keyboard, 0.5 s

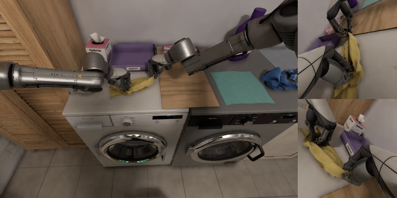R 31 499 601, -8 99 6, -75 -10 65, 0, tips 17 43 134, 25 58 135, 6 57 134, -11 53 131. L -127 532 534, 0 100 1, -65 1 -76, 0, tips 18 -46 132, 26 -60 135, 7 -60 134, -11 -56 131. Base. Head 0 49. Camera 549, 0 75 66, 100 0 0

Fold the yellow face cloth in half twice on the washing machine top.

R> d9 r1 w2
